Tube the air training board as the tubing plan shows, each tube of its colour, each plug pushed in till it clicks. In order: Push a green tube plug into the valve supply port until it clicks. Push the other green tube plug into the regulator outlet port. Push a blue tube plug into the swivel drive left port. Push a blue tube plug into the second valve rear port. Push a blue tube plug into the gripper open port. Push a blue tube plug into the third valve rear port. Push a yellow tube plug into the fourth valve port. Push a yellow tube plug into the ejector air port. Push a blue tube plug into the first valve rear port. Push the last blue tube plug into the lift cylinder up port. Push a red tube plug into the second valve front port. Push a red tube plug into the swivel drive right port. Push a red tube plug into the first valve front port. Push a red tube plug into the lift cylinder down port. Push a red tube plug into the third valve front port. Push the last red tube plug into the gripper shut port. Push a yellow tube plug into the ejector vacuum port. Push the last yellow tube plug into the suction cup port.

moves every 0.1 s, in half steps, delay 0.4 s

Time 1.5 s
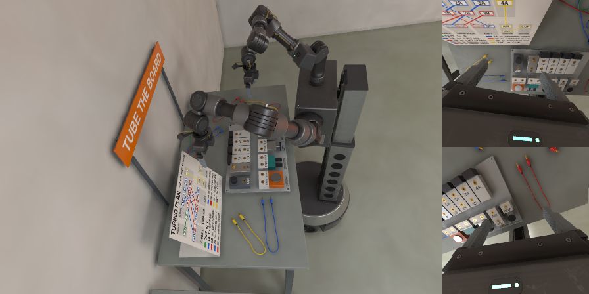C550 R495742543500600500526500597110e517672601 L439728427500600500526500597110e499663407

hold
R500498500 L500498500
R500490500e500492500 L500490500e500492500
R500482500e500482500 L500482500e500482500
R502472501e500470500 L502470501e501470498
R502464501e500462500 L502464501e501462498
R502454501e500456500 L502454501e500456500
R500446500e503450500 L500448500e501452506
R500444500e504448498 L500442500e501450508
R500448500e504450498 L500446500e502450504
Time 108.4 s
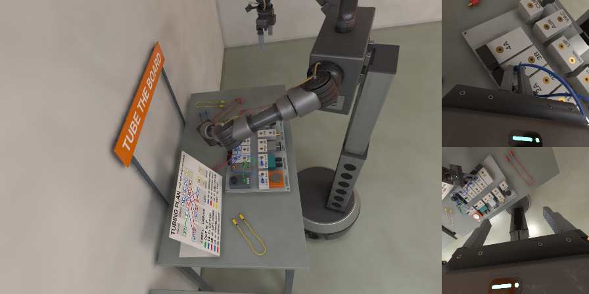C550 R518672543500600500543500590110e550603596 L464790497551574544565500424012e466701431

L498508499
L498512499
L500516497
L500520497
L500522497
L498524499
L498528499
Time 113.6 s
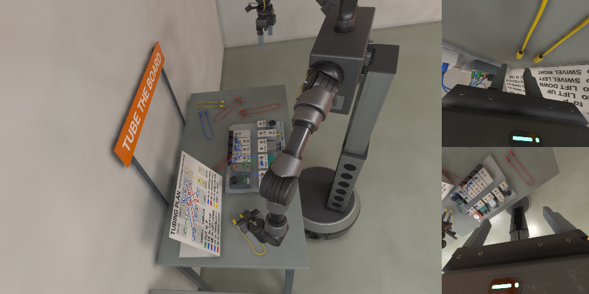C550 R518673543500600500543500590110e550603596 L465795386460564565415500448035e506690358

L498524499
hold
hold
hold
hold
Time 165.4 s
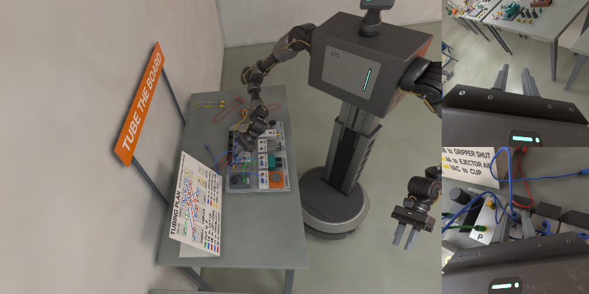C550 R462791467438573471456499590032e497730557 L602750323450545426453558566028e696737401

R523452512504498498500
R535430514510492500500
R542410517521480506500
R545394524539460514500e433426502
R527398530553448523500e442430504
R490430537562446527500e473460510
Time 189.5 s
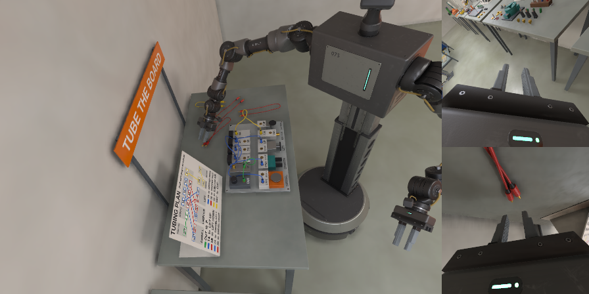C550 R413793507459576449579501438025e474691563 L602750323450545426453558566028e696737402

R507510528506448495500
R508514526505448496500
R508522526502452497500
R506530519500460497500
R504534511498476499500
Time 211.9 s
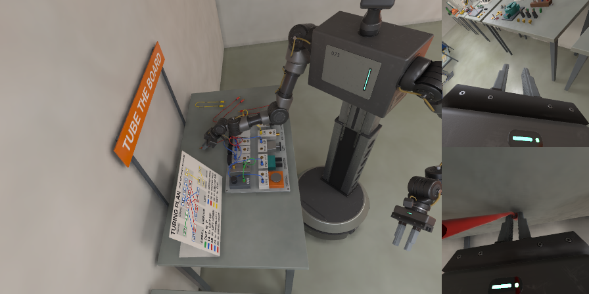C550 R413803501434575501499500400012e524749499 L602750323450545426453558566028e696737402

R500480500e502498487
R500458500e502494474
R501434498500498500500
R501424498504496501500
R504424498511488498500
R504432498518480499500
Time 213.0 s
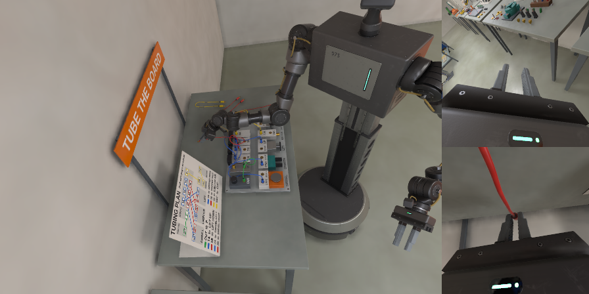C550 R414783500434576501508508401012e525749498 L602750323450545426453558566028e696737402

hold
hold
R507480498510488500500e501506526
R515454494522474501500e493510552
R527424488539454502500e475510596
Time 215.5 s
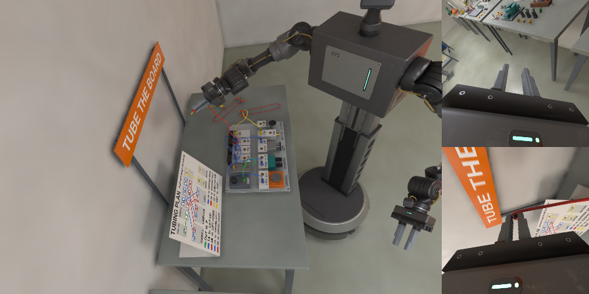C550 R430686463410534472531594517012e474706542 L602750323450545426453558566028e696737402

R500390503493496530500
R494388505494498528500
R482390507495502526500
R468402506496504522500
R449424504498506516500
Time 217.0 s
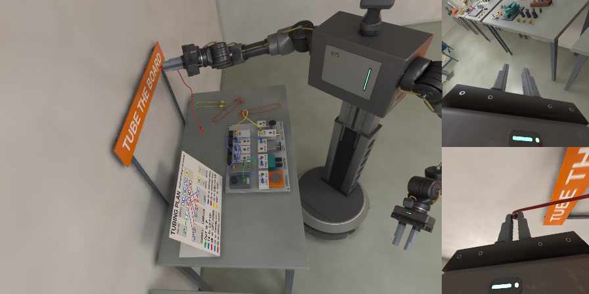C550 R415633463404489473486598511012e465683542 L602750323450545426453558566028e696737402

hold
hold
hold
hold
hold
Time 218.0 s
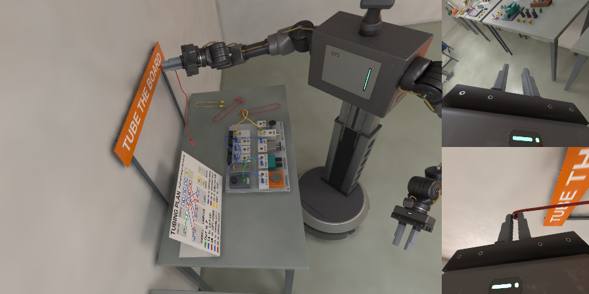C550 R414633463404489472486598512012e466684541 L602750323450545426453558566028e696737402

hold
hold
hold
hold
hold
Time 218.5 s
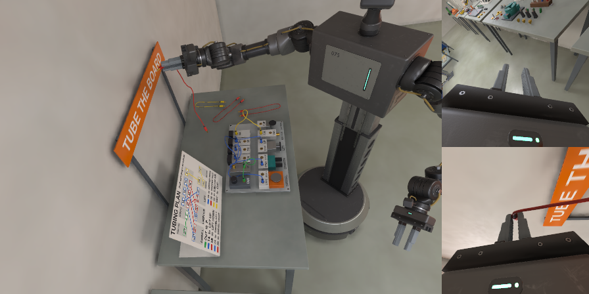C550 R414633463404489472486598512012e466684541 L602750323450545426453558566028e696737402

hold
hold
hold
hold
hold
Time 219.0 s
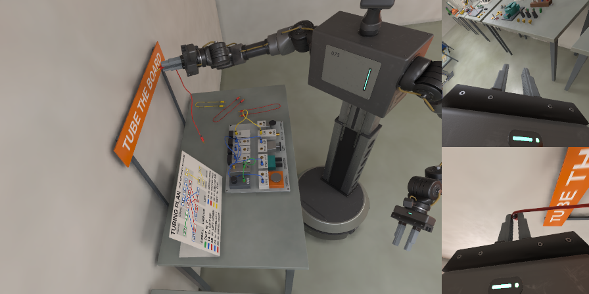C550 R414633463404489472486598512012e466684541 L602750323450545426453558566028e696737402

hold
hold
hold
hold
hold
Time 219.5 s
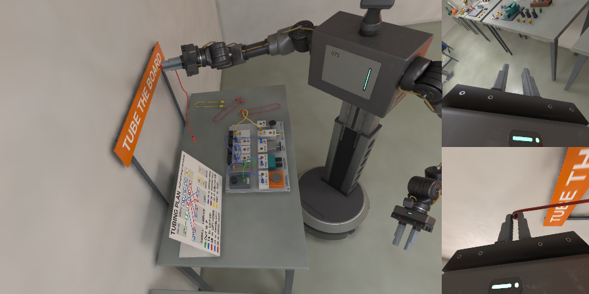C550 R414633463404489472486598512012e466684541 L602750323450545426453558566028e696737402

hold
hold
hold
hold
hold
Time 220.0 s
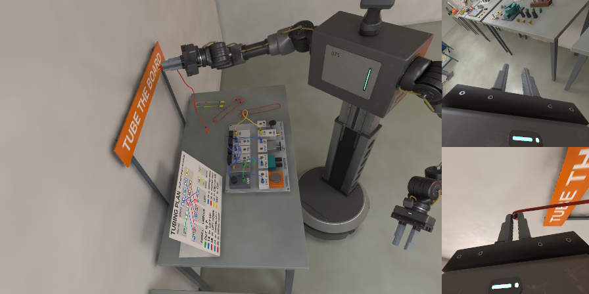C550 R414633463404489472486598512012e466684541 L602750323450545426453558566028e696737402

hold
hold
hold
hold
hold
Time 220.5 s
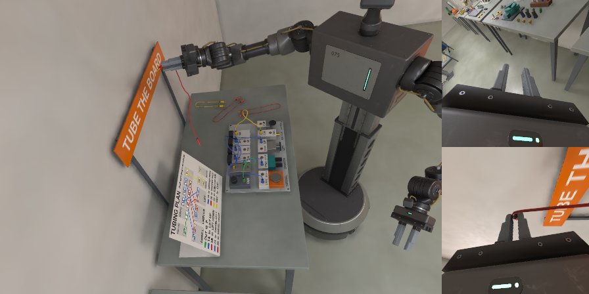C550 R414633463404489472486598512012e466684541 L602750323450545426453558566028e696737402

hold
hold
hold
hold
hold
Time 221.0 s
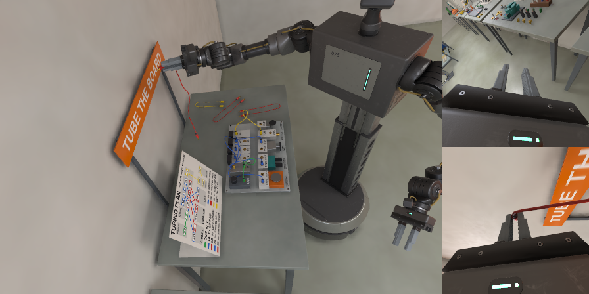C550 R414633463404489472486598512012e466684541 L602750323450545426453558566028e696737402

hold
hold
hold
hold
hold
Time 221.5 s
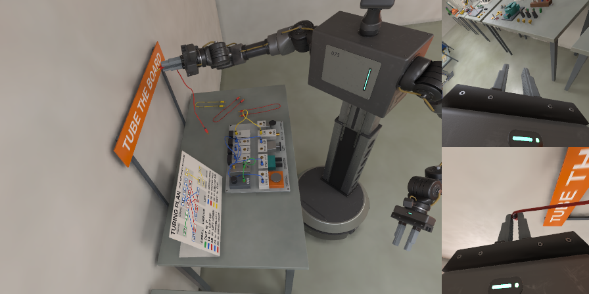C550 R414633463404489472486598512012e466684541 L602750323450545426453558566028e696737402

hold
hold
hold
hold
hold
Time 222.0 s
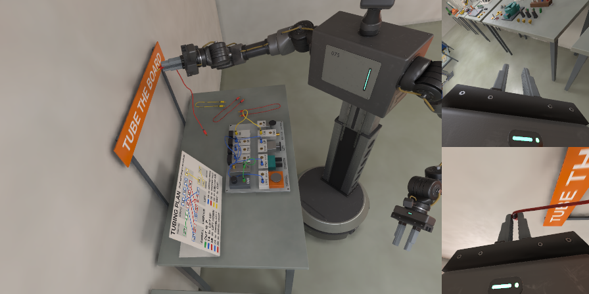C550 R414633463404489472486598512012e466684541 L602750323450545426453558566028e696737402

hold
hold
hold
hold
hold
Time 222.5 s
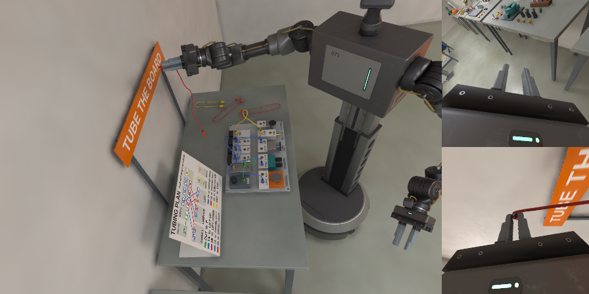C550 R414633463404489472486598512012e466684541 L602750323450545426453558566028e696737402

hold
hold
hold
hold
hold
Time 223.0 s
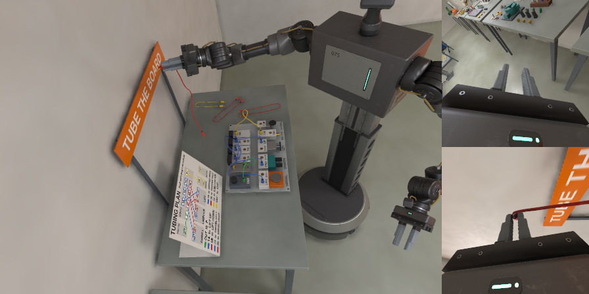C550 R414633463404489472486598512012e466684541 L602750323450545426453558566028e696737402

hold
hold
hold
hold
hold
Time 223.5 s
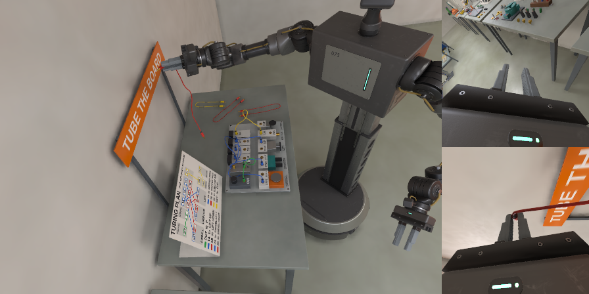C550 R414633463404489472486598512012e466684541 L602750323450545426453558566028e696737402

hold
hold
hold
hold
hold
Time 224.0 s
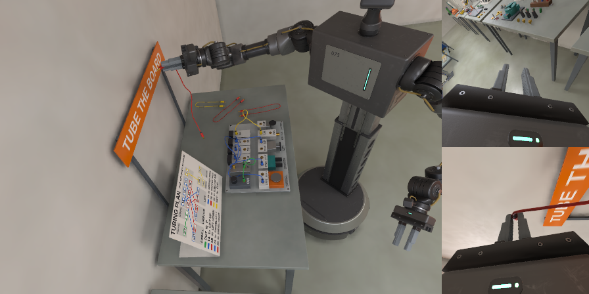C550 R414633463404489472486598512012e466684541 L602750323450545426453558566028e696737402

hold
R487500500501502498500
R470502500504504498500
R450510500507508498500
R436520499511510496500
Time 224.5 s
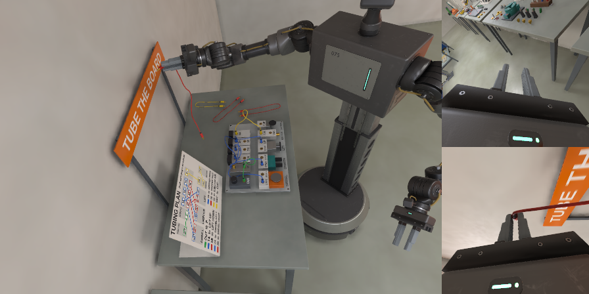C550 R414633463404489472486598512012e466684541 L602750323450545426453558566028e696737402

R423536499515510494500
R416560495520510490500
R418584496527510488500
R427600497530508487500
R440608497532506487500e502512497
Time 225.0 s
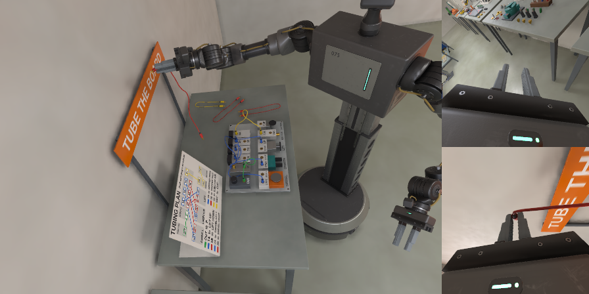C550 R404635464403493477489598518012e465684538 L602750323450545426453558566028e696737402

R450610497534506488500
R463606500536504489500
R474610501534500488500
R485608504533500490500
R492612504534498491500e504514511
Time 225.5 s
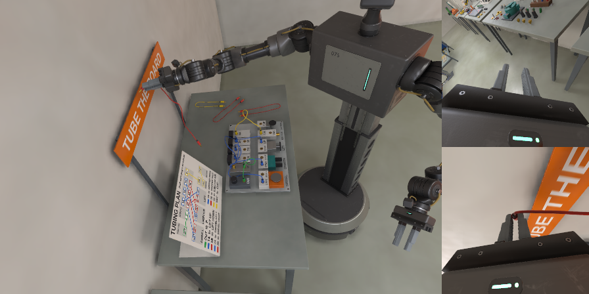C550 R385657463401508485501591541012e465686537 L602750323450545426453558566028e696737402

R498608506534498491500e505510514
R503610510536496489500
R514610515536496489500
R526612525538496489500
R550606537540496490500
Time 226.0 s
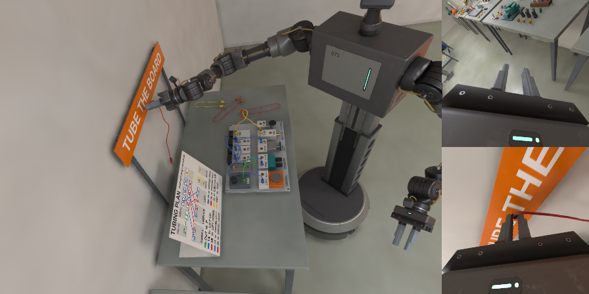C550 R380684463403520490508575565012e466690538 L602750323450545426453558566028e696737402

R570600550542494491500e515508556
R589584562539494492500e518502569
R598570569534494491500e522502574
R610560570533494490500e527508573
R616554565528494489500
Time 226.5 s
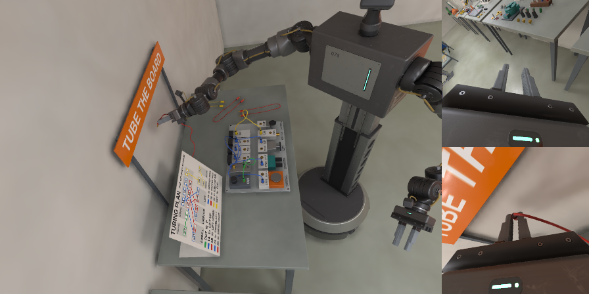C550 R387712469405531494511549586012e470695546 L602750323450545426453558566028e696737402

R621550551526492489500
R626552539522488487500
R625552524518486486500
R629558512516484482500
R624562501513482482500
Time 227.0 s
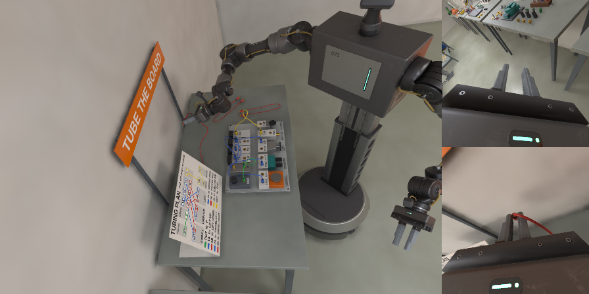C550 R413728485408540499508523597012e476695563 L602750323450545426453558566028e696737402

R620570490511478478500
R616578479510478477500
R615590474509478474500
R605594474506482475500
R598600476506484475500
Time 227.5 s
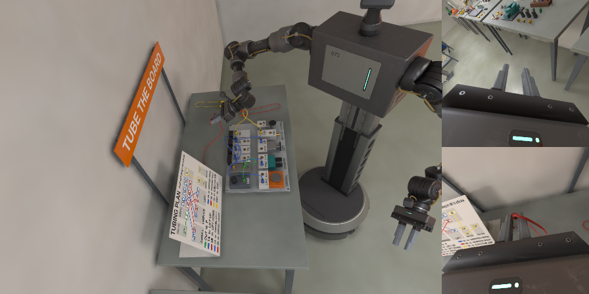C550 R441740489414551494498508600012e480698568 L602750323450545426453558566028e696737402

R578600479507490478500
R558598483508494479500
R533590490508500483500
R512576497507502490500
R500556500504502495500
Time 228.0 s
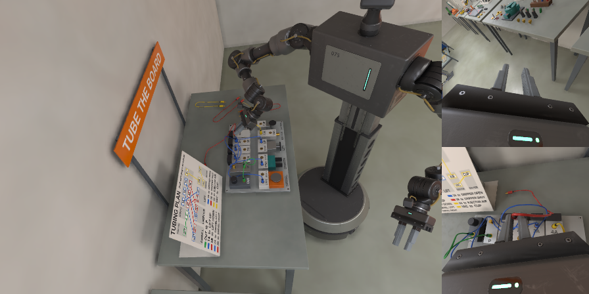C550 R468762483428568484482504598012e483709564 L602750323450545426453558566028e696737402

R499542502
R500524500501500498500
R500512500
hold
hold
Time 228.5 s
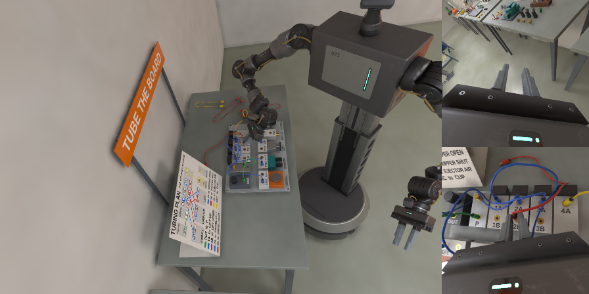C550 R476783481437577488481500598012e486718557 L602750323450545426453558566028e696737402

hold
hold
R498502499
R497506500
R497510500
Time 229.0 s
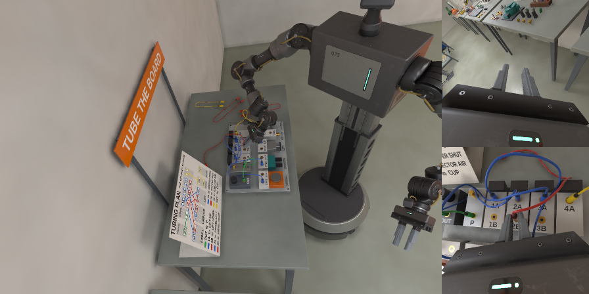C550 R476786481437577488481500598012e486718556 L602750323450545426453558566028e696737402

R498512499
R498512499
R500512500
R497514500
R497514500
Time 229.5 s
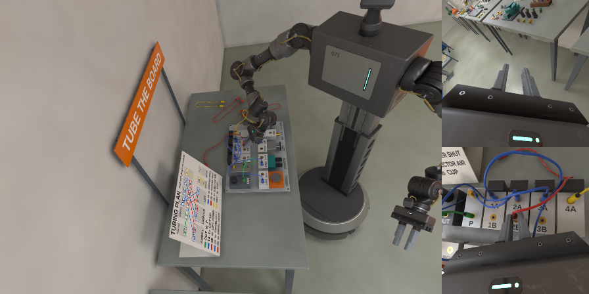C550 R475787481437577488481500598012e484717555 L602750323450545426453558566028e696737402

R497516500
R497516500
R499520502
R499522502
R499522502
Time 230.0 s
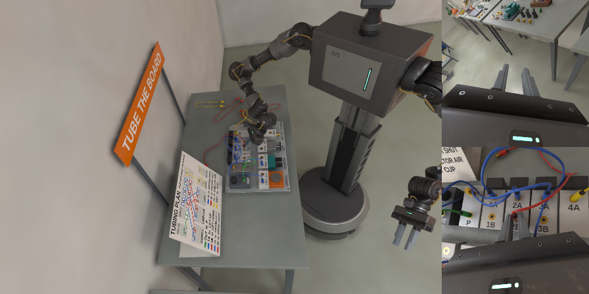C550 R475790481437577488481500598012e482715551 L602750323450545426453558566028e696737402

R499524502
R498502499501500498500
R500502500501500496500
hold
hold
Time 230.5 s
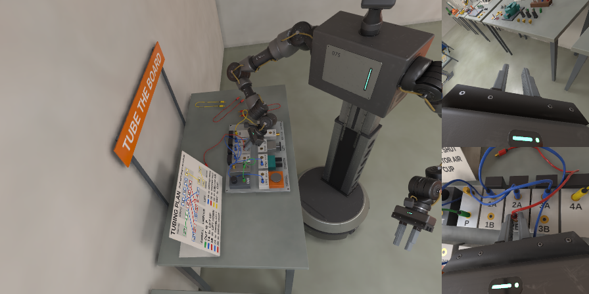C550 R475791481435575488482500598012e479713547 L603750323450545426453558566028e696737402

hold
hold
R500502500501500498524
R502502501500498497500
hold
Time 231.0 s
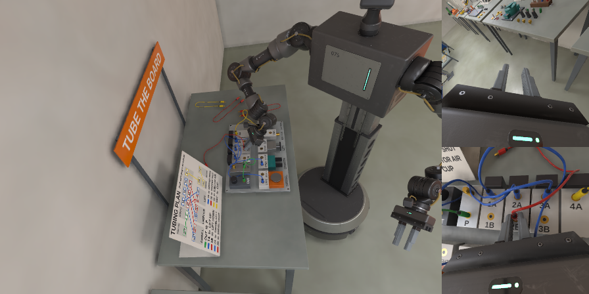C550 R475791481437576488482500598012e481715550 L602750323450545426453558566028e696737402

hold
R503492500
R510474503
R519448504496504499500
R527418508486508495500
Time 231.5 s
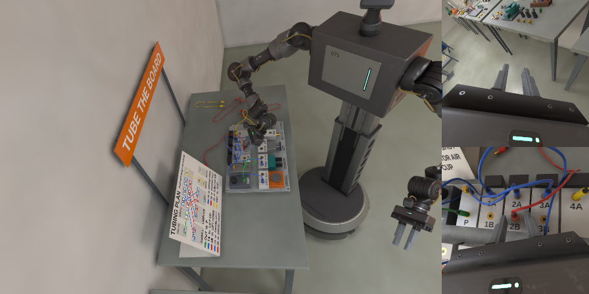C550 R475791481437577488481500598036e481715550 L602750323450545426453559566028e696737402

R526392509474518491500
R514372508458538486500
R487378498445560483500
R433416482439580481500e518524493
R386460469438592479500
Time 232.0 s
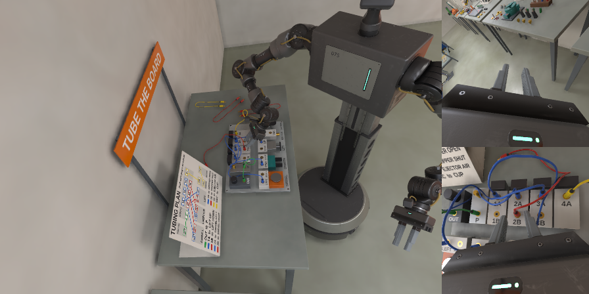C550 R480777482440578485487509599036e490718563 L602750323450545426453558566028e696737402

R358488466439600474500
R357504467443598469500
R369518471449588461500
R380530473450578453500
R400538477453560447500
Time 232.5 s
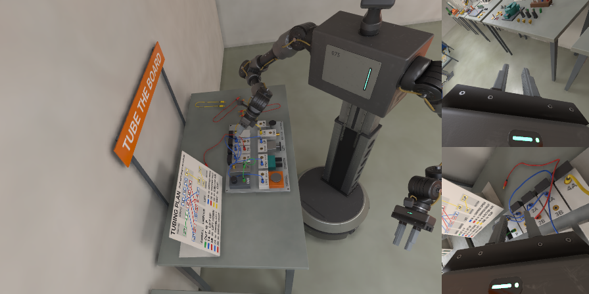C550 R463759478443581485551549570036e498730558 L602750323450545426453558566028e696737402

R412544481453548447500
R426544485453534452500
R435544486456524459500
R442542487455516466500
R452544487458510476500
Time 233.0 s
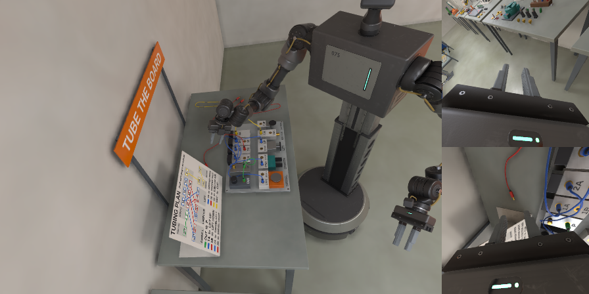C550 R435766473469592476594533505036e507743513 L602750323450545426453558566028e696737402

R459548484459508482500
R469556484458504489500
R478560486458502496500
R490562490464502501500
R496556495474500505500
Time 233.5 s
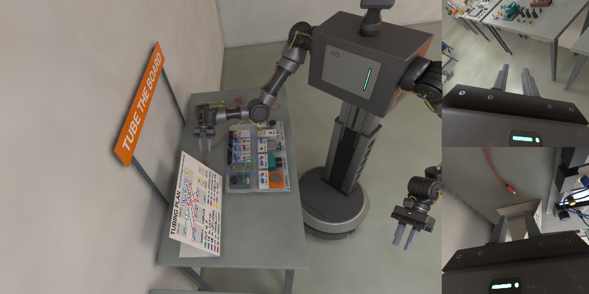C550 R421777471488583445599504485036e496725486 L602750323450545426453558566028e696737402

R500546497484500505500
R500534497
R500518497
hold
hold
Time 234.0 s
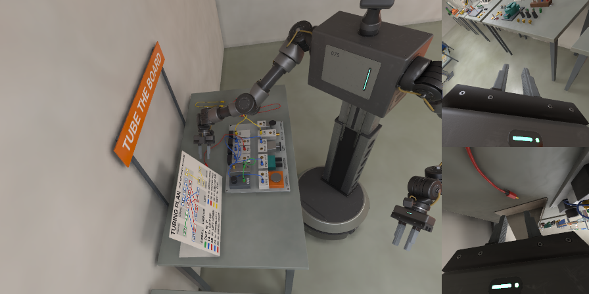C550 R419792469488565425599500484036e487719492 L602750323450545426453559566028e696737402

R500504497
R500520493500494500500
R498536489500490500500
R498544493500492500500
R498540496
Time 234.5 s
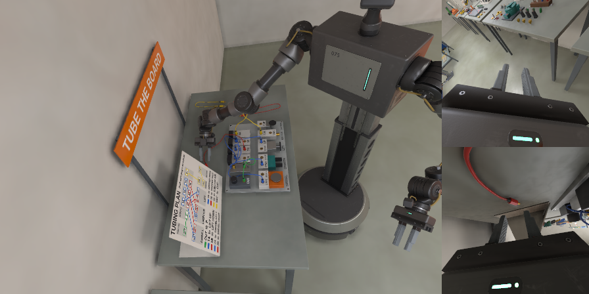C550 R419794469488564425599500484036e487719493 L602750323450545426453558566028e696737402

R498524499499498502500
R500510500
hold
hold
hold
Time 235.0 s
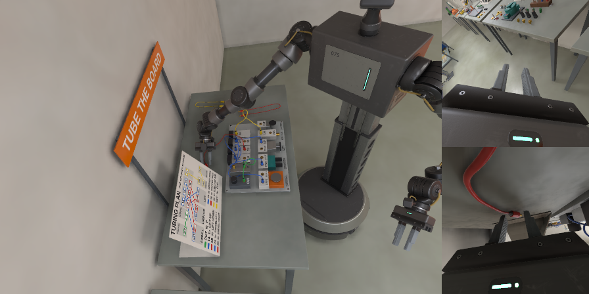C550 R418803467492564424599500489036e483720504 L602750323450545426453559566028e696737402

R500500500500500500464
hold
hold
hold
hold
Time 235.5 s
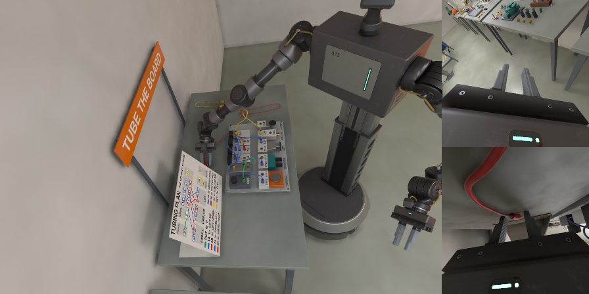C550 R418803467492564424599500489036e482720508 L602750323450545426453558566028e696737402

hold
hold
hold
R500480500502498501500
R500458500502494504500
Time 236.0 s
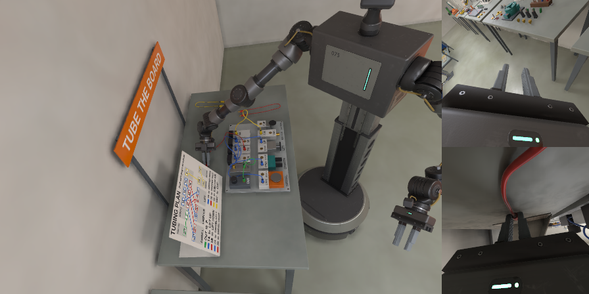C550 R418803467492564424599500489012e483720507 L602750323450545426453558566028e696737402

R497430498506482512500
R500412500512470521500
R500394503519464532500
R507388508524464538500
R512384511526472542500
R516382515526480545500
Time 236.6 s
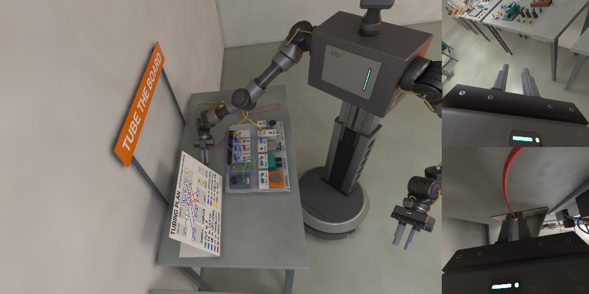C550 R418792468494567426600508500012e485718495 L602750323450545426453558566028e696737402

R523380520529484552500
R530380523532484557500
R536374522536484565500
R541370516535484569500
R548366499533482572500
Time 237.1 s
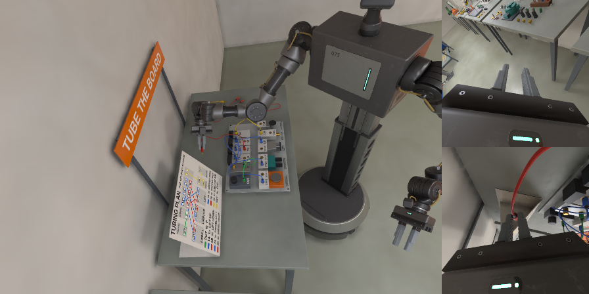C550 R421763471482579442588539526012e500730488 L602750323450545426453558566028e696737402

R554366481529480572500
R562370461524476568500
R570382447520470563500
R585420431520464553500
R599458419523458542500
